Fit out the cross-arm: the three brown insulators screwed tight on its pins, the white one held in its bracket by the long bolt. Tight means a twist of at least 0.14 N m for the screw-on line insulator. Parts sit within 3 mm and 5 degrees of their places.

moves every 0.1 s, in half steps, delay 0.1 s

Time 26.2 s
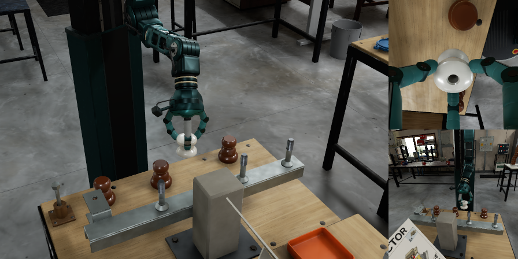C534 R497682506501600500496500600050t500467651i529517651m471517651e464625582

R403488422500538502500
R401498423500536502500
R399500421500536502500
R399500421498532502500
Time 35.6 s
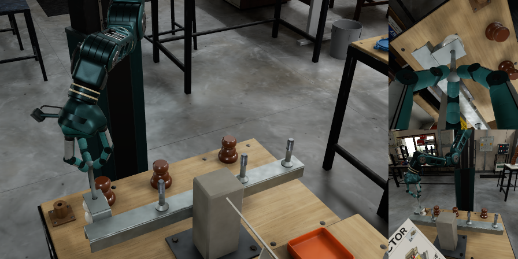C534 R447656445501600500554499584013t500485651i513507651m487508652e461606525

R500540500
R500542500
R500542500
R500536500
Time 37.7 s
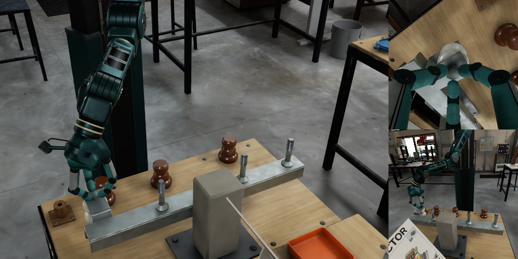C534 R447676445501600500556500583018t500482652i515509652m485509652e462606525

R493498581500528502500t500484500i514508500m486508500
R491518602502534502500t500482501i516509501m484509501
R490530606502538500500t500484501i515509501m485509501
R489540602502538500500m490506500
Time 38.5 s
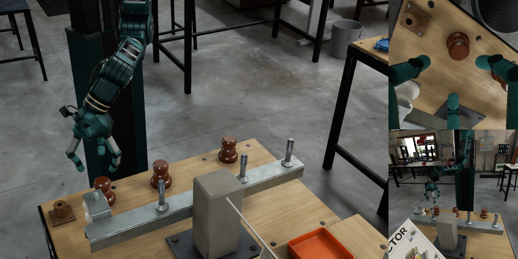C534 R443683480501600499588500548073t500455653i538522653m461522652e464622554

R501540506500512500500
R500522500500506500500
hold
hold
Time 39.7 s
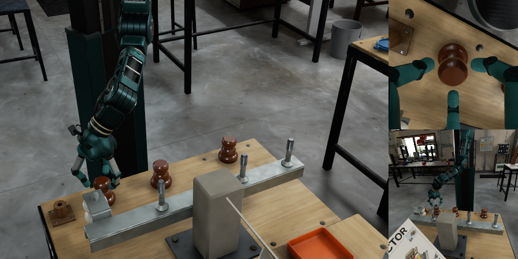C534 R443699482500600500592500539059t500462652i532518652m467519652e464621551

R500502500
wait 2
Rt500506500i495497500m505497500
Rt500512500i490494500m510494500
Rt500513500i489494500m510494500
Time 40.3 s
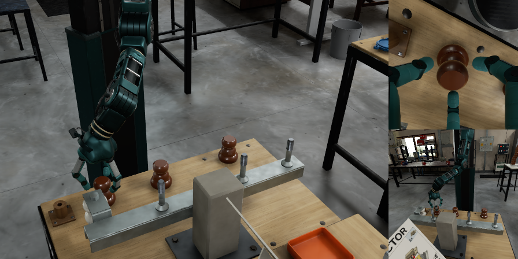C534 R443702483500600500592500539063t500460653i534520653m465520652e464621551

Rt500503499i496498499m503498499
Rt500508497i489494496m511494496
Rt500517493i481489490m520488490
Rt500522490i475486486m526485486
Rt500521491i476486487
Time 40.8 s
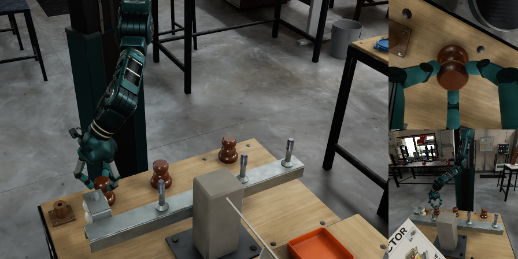C534 R443702483500600500592500539041t500471652i524514652m474515652e464621551

R500484500500498500500
R502458498500492500500
R507428491500484500500
R517404486500474500500
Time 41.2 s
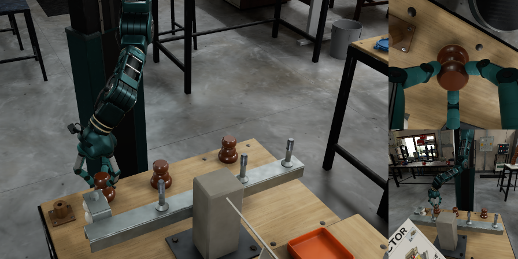C534 R443698482500600500591500541039t500472652i523513651m475514651e464621553

R529398475500464500500
R542406461500458500500
R555414448500454500500
R562424443502454500500
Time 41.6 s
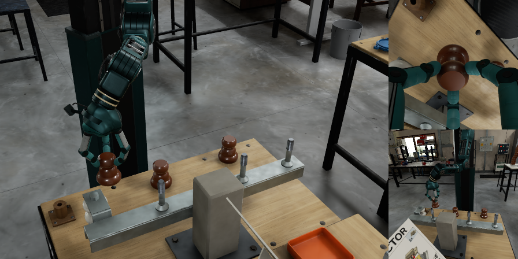C534 R451675475499600499575501566039t500472652i523513651m475514651e465622554

R566430438500454498500
R566432438500454498500
R566432438500454500500
R566430438500456500500
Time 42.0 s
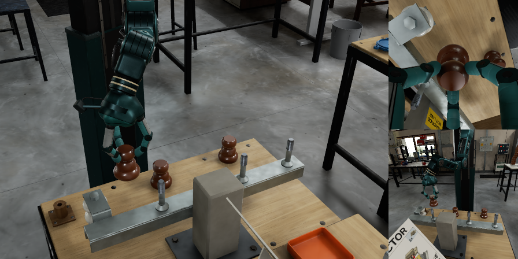C534 R466659462499600500547500588039t500472652i523513651m475514651e468618543

R566432440500458498500
R564434443500460498500
R557448447500466498500
R547472456500472498500
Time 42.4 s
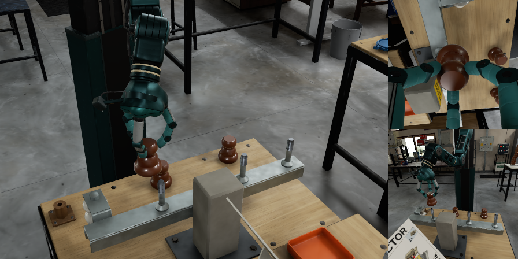C534 R480645449500600500517500599039t500472652i523513651m475514651e473609530

R533498470498478500500
R517518486498486500500
R506522495498494498500
R500512500
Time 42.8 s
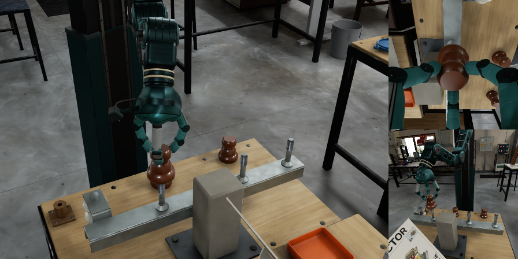C534 R486646443499600500503500600039t500472652i523513651m475514651e476605524

R500502502500500500500i477486488m524485487
Rm524484487
Ri477486488m524484487
R498500500i477486488m524484487
R498504498i477486488m524484487
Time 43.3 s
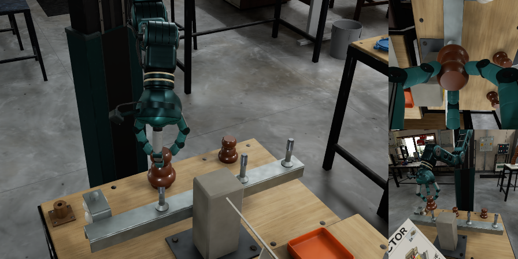C534 R486647443500600500502500600039t500472652i523513651m475514651e476605524

R498508498i477486488m524484487
R500506500i477486488m524484487
R500508502i477486488m524484487
R500508502i477486488m524484487
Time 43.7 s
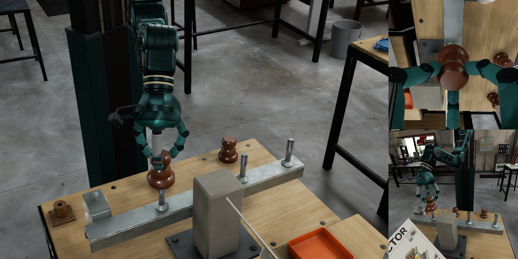C534 R486649443500600500502500600039t500472652i523513651m475514651e475605524

R500508500i477486488m524484487
R500508500i477486488m524484487
R500508500i477486488m524484487
R500508502i477486488m524484487
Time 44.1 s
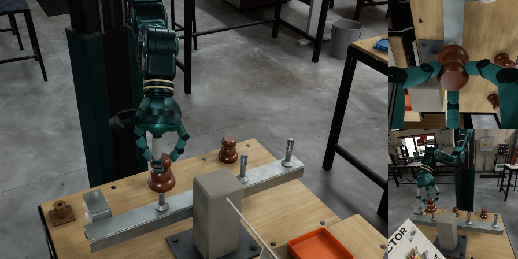C534 R486651443500600500502500600039t500472652i523513651m475514651e475605525

R500508502i478486488m524484487
R500510502i478486488m524484487
R500508500i478486488m524484487
R500508500i478486488m524484487
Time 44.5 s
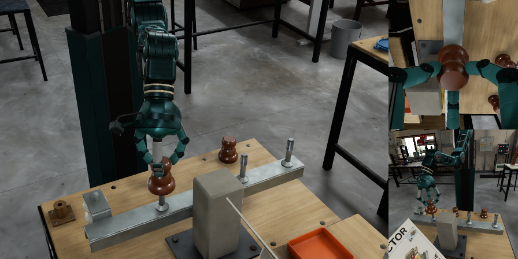C534 R486654443500600500502500600039t500472652i523513651m475514651e475606525

R500508500i478486488m524484487
R500508502i478486488m524484487
R500508500i478486488m524484487
R500498500i477486488m524484487
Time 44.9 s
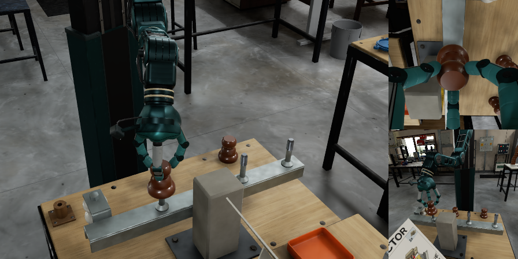C534 R486656443500600500502500600039t500472652i523514651m475514651e475606525

Ri478486488m524484487
Ri478486488m524484487
Ri478486488m524483487
Ri478486488m524483487
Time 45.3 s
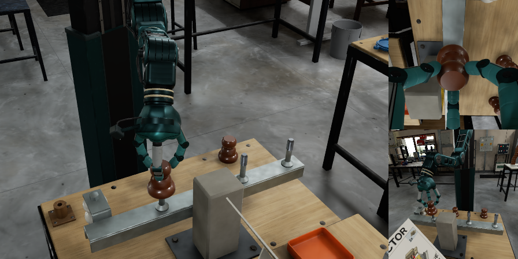C534 R486656443500600500502500600039t500472652i523514651m475514651e475606525

Ri478486488m524483487
Ri478486488m524483487
R502498500500518500500i478486488m524483487
R502498500500546500500i478486488m524483487
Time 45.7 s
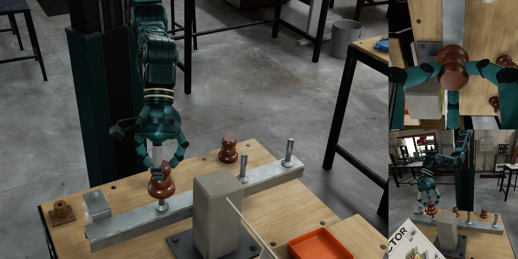C534 R486656443500600500504500600039t500472652i523513651m475514651e475606525

R502498500500564500500i478486488m523483487
R502498500500572500500i478486488m523483487
R502498500500576500500i478486488m523483487
R502498500500576500500i478486488m523483486
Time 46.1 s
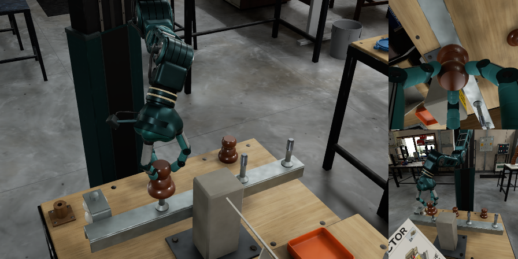C534 R486656443500600500550500586039t500472652i523514651m475514651e479603523

R502498500500576500500i478486488m523483487
R502498500500578502500i478486488m523483487
R500498500500572502500i478486488m523483486
R500498500500560500500i478486488m523483486
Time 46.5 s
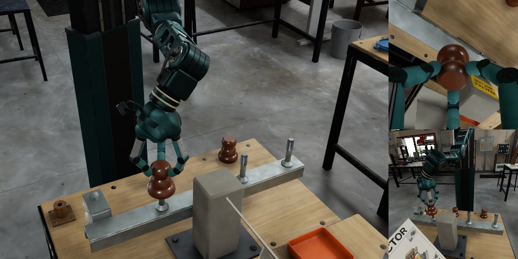C534 R486656443500600500589500545039t500472652i523514651m475514651e484595516

R500498500502540500500i478486488m523483486
Ri478486488m523483487
Ri478486488m523483487
Ri478486488m523483487
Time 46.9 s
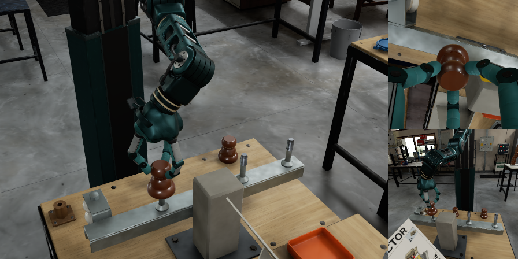C534 R486656443500600500597500523039t500472652i523514651m475514651e486586509

R500500500t500518492i480487490m521484488
Rt500508497i491494496m510493496
R500498500t500499500i500500501m500500501
R500498500500498498500i501500500m499500500
R500500500500494498500t500499500i501501500m499501500
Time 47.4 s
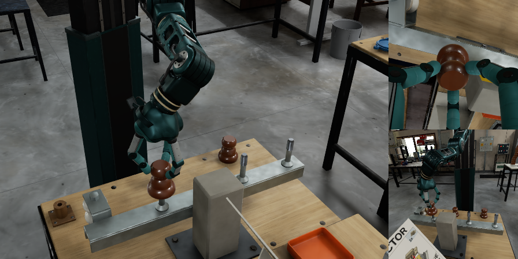C534 R486656443500600500597500523041t500471652i524514652m474515652e486585509

R500500500502478496500t500499500i501501499m499501499
R500500500503458492500t500497500i503502500m497502500
R498502500505442489500t500495500i505503500m496502500
R498502500507430489500t500495500
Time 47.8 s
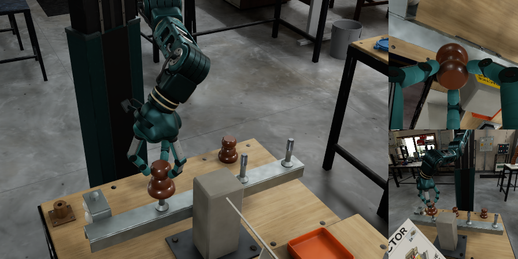C534 R486656443503600501594497534045t500469652i526515652m473516652e484591512

R498500498509424489500t500497500
R498500498511422489500
R500500496511422491500
R502500496513422492500m499501500
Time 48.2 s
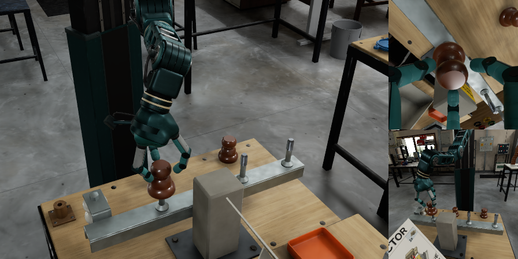C534 R486656443508599513556485581055t500464652i531518652m470518652e479595515

R500500496511432495500
R500500498510444497500
R500500500506464499500
R500500500502486500500
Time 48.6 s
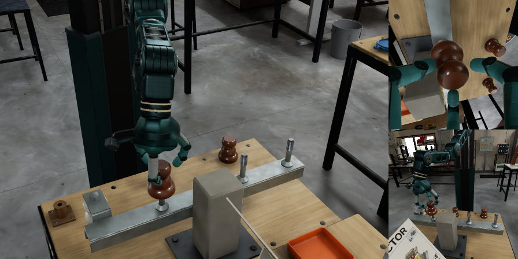C534 R486656443502597525508475597056t500464652i531518652m469518652e476591511

hold
R500498500500500500500
hold
R500500500
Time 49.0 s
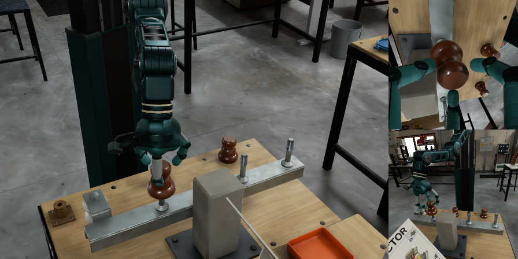C534 R486656443501597526502474597056t500464652i531518652m468518652e476589510

Rt500506500i495497500m505497500
Rt500511500i491495500m509495500
Rt500503499i496498499m504498499
Rt500507498i490494497m509495497
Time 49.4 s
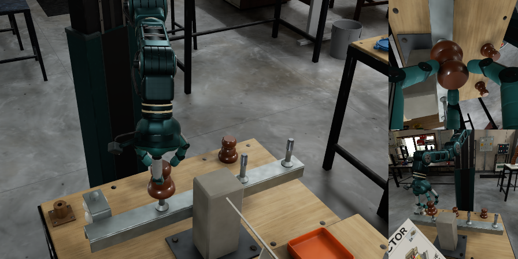C534 R486656443501597526502474597046t500469652i527516652m472516652e476589510

R500500502t500512495i484491493m516491493
Rt500514495i482490492m517490493
R498500502500516500500
R498500502500540500500
R498500502502570500500i484490493
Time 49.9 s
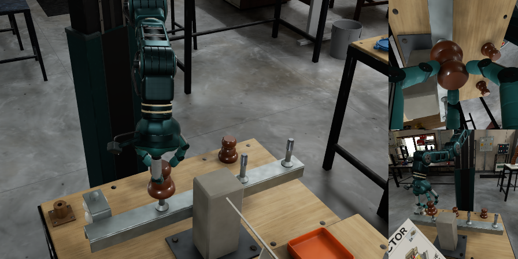C534 R486656443502597525507475597042t500470651i525515651m474515651e476590510

R496500504502596500500
R496500504500608500500
R498500504500610502500
R499500506502610502500
